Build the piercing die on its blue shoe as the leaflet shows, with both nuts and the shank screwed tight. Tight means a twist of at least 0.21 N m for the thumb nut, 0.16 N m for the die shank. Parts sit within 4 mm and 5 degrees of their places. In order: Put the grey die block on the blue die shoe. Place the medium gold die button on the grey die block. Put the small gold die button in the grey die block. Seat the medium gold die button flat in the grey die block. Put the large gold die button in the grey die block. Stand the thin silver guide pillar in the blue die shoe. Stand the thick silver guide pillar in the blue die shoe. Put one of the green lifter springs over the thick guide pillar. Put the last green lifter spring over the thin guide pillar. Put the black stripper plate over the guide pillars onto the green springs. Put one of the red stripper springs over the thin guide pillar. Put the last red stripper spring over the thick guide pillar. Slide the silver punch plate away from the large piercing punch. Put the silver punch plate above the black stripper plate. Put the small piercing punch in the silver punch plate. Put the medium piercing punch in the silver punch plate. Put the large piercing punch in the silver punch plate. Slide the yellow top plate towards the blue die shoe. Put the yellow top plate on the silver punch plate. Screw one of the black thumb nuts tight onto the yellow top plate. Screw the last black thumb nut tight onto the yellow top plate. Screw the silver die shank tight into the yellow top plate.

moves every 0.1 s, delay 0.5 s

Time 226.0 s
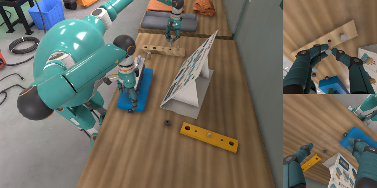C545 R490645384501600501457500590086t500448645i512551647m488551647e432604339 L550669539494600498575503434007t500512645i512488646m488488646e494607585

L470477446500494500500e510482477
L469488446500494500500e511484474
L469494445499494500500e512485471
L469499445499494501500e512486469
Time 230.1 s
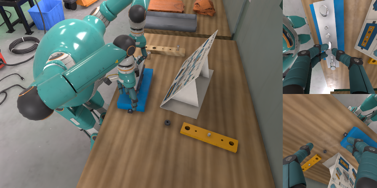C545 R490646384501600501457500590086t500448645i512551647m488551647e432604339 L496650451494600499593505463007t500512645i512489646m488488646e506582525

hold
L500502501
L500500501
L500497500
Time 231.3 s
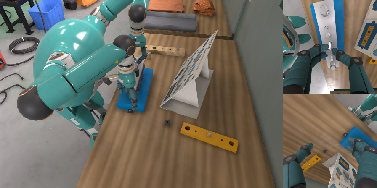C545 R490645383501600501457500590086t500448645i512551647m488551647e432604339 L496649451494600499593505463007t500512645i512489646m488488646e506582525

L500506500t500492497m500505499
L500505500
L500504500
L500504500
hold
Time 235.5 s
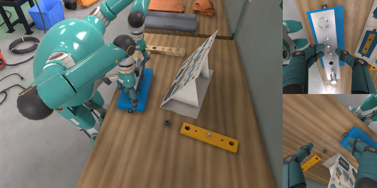C545 R490645383501600501457500590086t500448645i512551647m488551647e432604339 L497660458500600500593500463028t500523646i512478646m488478646e508583529

L504499499
L504500499
L503500499
L502500499
hold
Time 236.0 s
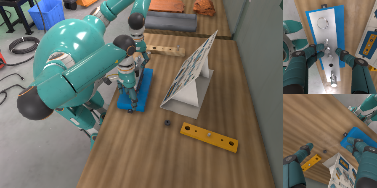C545 R490645384501600501457500590086t500448645i512551647m488551647e432604339 L497661458500600500593501463028t500523646i512478646m488478646e508584529

L501500499
L502500499
hold
L501500500
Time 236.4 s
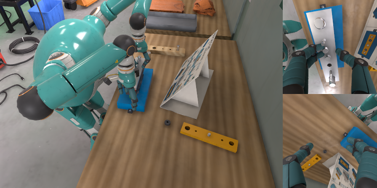C545 R490646384501600501457500590086t500448645i512551647m488551647e432604339 L499661457500600500593501463028t500523646i512478646m488478646e508584529

L500500500
L499500500
L497500501
L496500502
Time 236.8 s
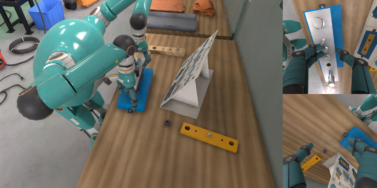C545 R490646384501600501457500590086t500448645i512551647m488551647e432604339 L500661457500600500593501463028t500523646i512478646m488478646e508584528

hold
hold
hold
R499500496500501500500 L500495500t500508500i500492500m500492500
R496500492500503500500 L499488500
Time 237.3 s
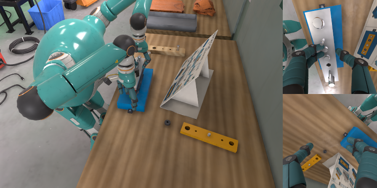C545 R490646383501600501457500590086t500448645i512551647m488551647e432604339 L499661457500600501593501463028t500523646i512478646m488478646e508584529

R491500485500505500500 L499478500
R488500479500507500500 L501471502e491489506
R487500476500508500500 L506470507e491490511
R487500477500508501500 L511474513m500499500
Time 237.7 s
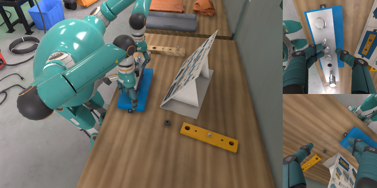C545 R490646383501600501457500590086t500448645i512551647m488551647e431604339 L499661457500600500593501463028t500523646i512478646m488478646e508584529

R491500483500507501500 L518484522
R495500489499504500500 L524492531500500501500
L531498540
R499500499 L536500545
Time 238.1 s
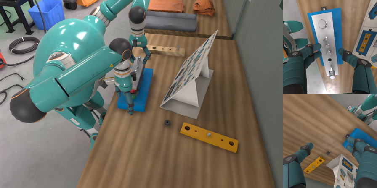C545 R486646376501600501464500593086t500448645i512551647m488551647e423607337 L499650458500600500593500463044t500531646i512470646m488470646e505580532

L538501548e495513541
L539500549500500501500e492513539
L539500549
L539501549
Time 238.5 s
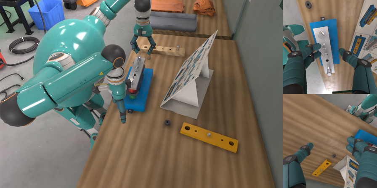C545 R482646370501600501472500596086t500448645i512551647m488551647e419608337 L506644467499600500593501462044t500531646i512470646m488470646e505581541

L539503549
L539507549500500500500
L539516549e495515520
L539526549500500500500e496515517
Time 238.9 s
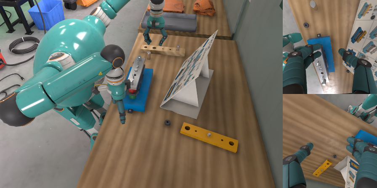C545 R482646369501600500472500596086t500448645i512551647m488551647e418608337 L522644487498600499593502462044t500531646i512470646m488470646e503587559

L537537547e499516513
L535544544500500500500
L530542537
L523536529
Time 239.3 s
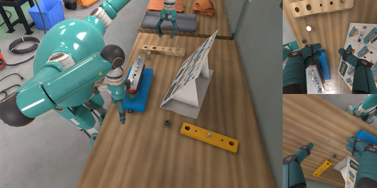C545 R482646369501600500472500596086t500448645i512551647m488551647e418608337 L539646508497600499593502462044t500531646i512470646m488470646e500595571

R500500500 L515525519
L509515511
L504507504
L501502501
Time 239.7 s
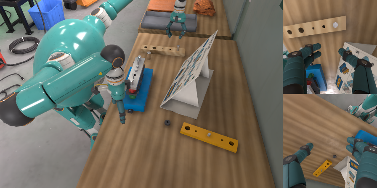C545 R482646369501600500472500596086t500448645i512551647m488551647e418608337 L557663531496600498593503462044t500531646i512470646m488470646e500604578

hold
hold
L501505500t500495500i500505500m500505500
L501511500
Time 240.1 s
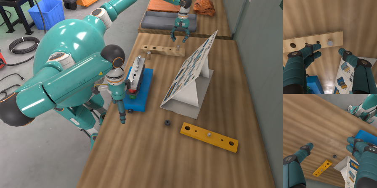C545 R482646369501600500472500596086t500448645i512551647m488551647e418608337 L563673538496600498593502462044t500531646i512470646m488470646e502608578

L500517500t500495500
L500520500t500495500i500504500m500504500
L501519500t500495500i500504500m500504500
L500514499t500495500i500504500m500504500
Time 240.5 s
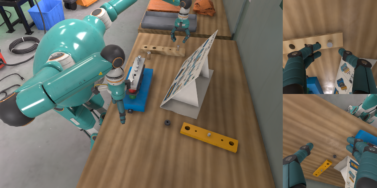C545 R482646369501600500472500596086t500448645i512551647m488551647e418608337 L563673538497600498593502462044t500531646i512470646m488470646e501608578

L500507500t500495500i500504500m500504500
Lt500495500i500504500m500504500
Lt500495500i500504500m500504500
Lt500495500i500504500m500504500
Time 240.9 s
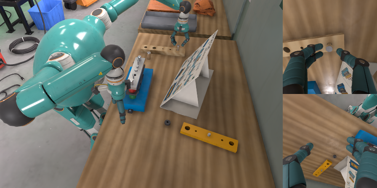C545 R482646369501600500472500596086t500448645i512551647m488551647e418608337 L563681539497600498593502462032t500525646i512475646m488475646e502610578

Lt500495500i500504500m500504500
Lt500495500i500504500m500504500
Lt500495500i500504500m500504500
Lt500500499i500504500m500499500
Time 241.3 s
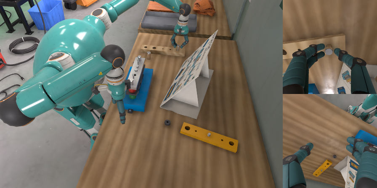C545 R482646369501600500472500596086t500448645i512551647m488551647e418608337 L563683539497600498593502462021t500518645i512480646m488480646e503611578

Lt500498499i500501500m500501500
Lt500494497i500503498m500504498
Lt500491497i500504498m500506498
Lt500493497m500505498
Lt500494498m500504499
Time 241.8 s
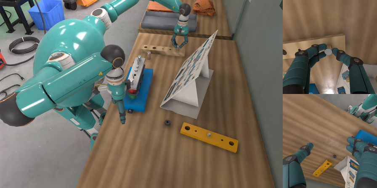C545 R482646369501600500472500596086t500448645i512551647m488551647e418608337 L563683539497600498593502462012t500514646i512484647m488484647e503611578

hold
L500499499
L500495499
L500490500
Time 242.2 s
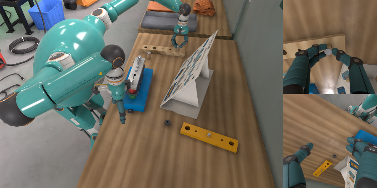C545 R482646369501600500472500596086t500448645i512551647m488551647e418608337 L563683539497600498593502462011t500512645i512485646m488484646e503611578

L500481501
L499472500
L497463495500500501500m500505498e496486497
L494457490t500493497i500505498m500506498e497484495
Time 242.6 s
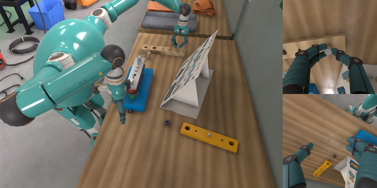C545 R482646369501600500472500596086t500448645i512551647m488551647e418608337 L563683538497600498593502462011t500512645i512485646m488484646e503611578

L488454483t500492497i500506498m500507498e496483495
L483455475
L477457466
L472460459
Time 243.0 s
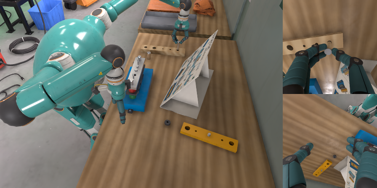C545 R482646369501600500472500596086t500448645i512551647m488551647e418608337 L563673538497600498593502462011t500512645i512485646m488484646e502609579

L469468453
L466477449e503483482
L465487448e504484480
L465494448e505485477
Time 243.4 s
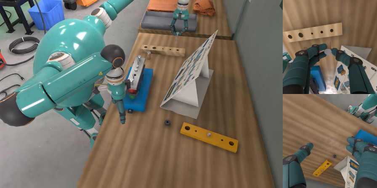C545 R482646369501600500472500596086t500448645i512551647m488551647e418608337 L556652527496600498593503462010t500512645i512485646m488484646e500600575

L465499448e507487474
L465499448e507487471
L465499448499500500500e507486467
L465500448e506487464
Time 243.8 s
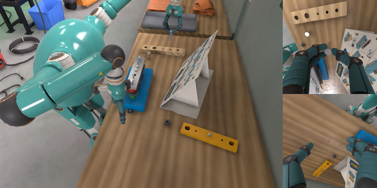C545 R482646369501600500472500596086t500448645i512551647m488551647e418608337 L543641509496600498593503462010t500512645i512485646m488484646e501595570

L465500448e504487460
L465501448e503489458
L466499449e500489455
L467499451e497489454
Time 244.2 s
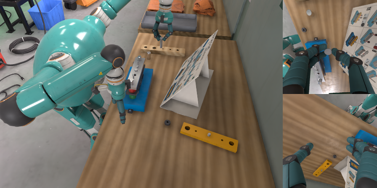C545 R482646369501600500472500596086t500448645i512551647m488551647e418608337 L526641483496600499593503462011t500512645i512485646m488484646e504587555

L470500456
L475501463
L481506472
L486509480
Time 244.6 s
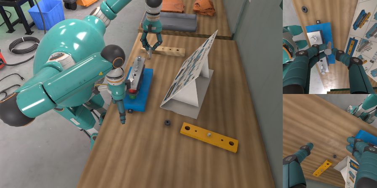C545 R482646369501600500472500596086t500448645i512551647m488551647e418608337 L511641461496600499593503462011t500512645i512485646m488484647e505581536

L492511488
L496510494
L499506499
hold
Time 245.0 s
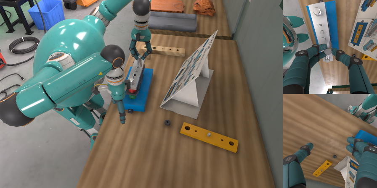C545 R482646369501600500472500596086t500448645i512551647m488551647e418608337 L499642445496600499593503462011t500512645i512485646m488484647e504579520

hold
hold
L499500500
L497501501500500501500
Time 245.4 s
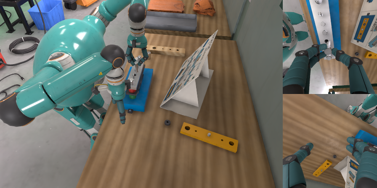C545 R482646369501600500472500596086t500448645i512551647m488551647e418608337 L497646441496600498593503463011t500512645i512485646m488484647e504580516

L495503502501500501500
L495505502501500501500
L496505502
L498505501500500501500
hold
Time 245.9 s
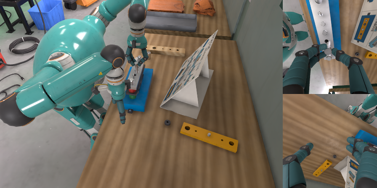C545 R482646369501600500472500596086t500448645i512551647m488551647e418608337 L497646441496600498593503463011t500512645i512485646m488484647e504580516

hold
hold
L499501500
L499503501
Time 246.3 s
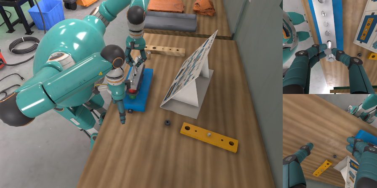C545 R482646369501600500472500596086t500448645i512551647m488551647e418608337 L495648442494600499593505463010t500512645i512485646m488484647e505581516

L500505501
L500505500
L500505500
L500504500
L500503500
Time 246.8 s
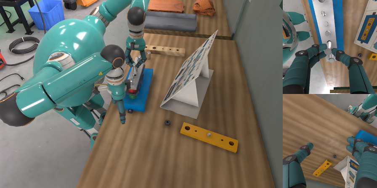C545 R482646369501600500472500596086t500448645i512551647m488551647e418608337 L495649442494600499593505462010t500512645i512485646m488484647e505581516

L500501500
hold
hold
L500504500501500500500
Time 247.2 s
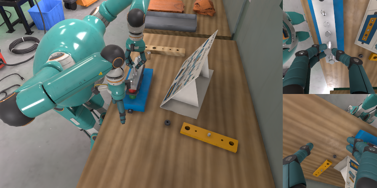C545 R482646369501600500472500596086t500448645i512551647m488551647e418608337 L495651442494600499593505463010t500512645i512485646m488484646e505582516

L500510499
L500517499501500500500
L500520500
L500517500
L500512500
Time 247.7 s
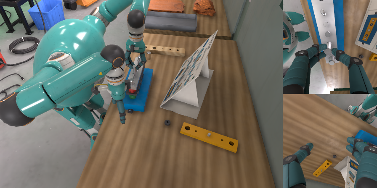C545 R482646369501600500472500596086t500448645i512551647m488551647e418608337 L495652442494600499593505463010t500512645i512485646m488484646e505582516

L500507500
hold
hold
Lt500495498i500505498m500505498
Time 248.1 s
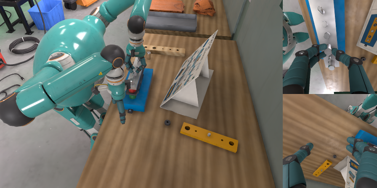C545 R482646369501600500472500596086t500448645i512551647m488551647e418608337 L495659442494600501593506463010t500512645i512485646m488484646e507585514

L500501500t500498499i500502499m500502499
Lt500501500i500499500m500499500
Lt500502500i500498500m500498500
L500501500t500504500i500497500m500497500
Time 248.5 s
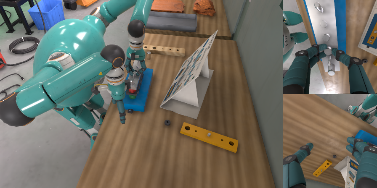C545 R482646369501600500472500596086t500448645i512551647m488551647e418608337 L495661442494600500593506463010t500512645i512485646m488484647e508586514

Lt500505500i500496500m500496500
Lt500513501i500491500m500492500
Lt500515501i500494500m500495500
Lt500515501i500497500
Lt500511501
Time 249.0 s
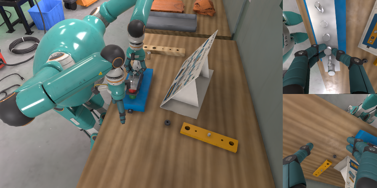C545 R482646369501600500472500596086t500448645i512551647m488551647e418608337 L495662442494600500593505463013t500513645i512483646m488482647e508586514

L500498500t500502500e497496500
L500492500t500496500
L500483501
L502474504t500496500
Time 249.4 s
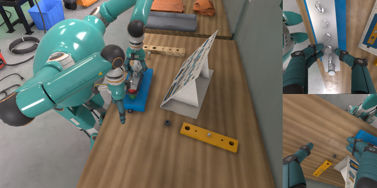C545 R482646369501600500472500596086t500448645i512551647m488551647e418608337 L495662442494600500593505463033t500526645i512476646m488476647e508586514

L505469511
L509470520
L514477530500500499500
L519486540
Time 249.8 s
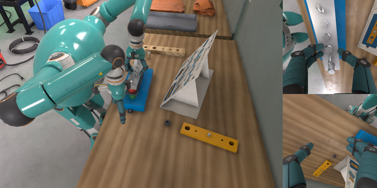C545 R482646369501600500472500596086t500448645i512551647m488551647e418608337 L495658442494600500593506462034t500527645i512476646m488476647e506584514

L522493547
L525498552e498506551
L526500555501500499500
L525500555
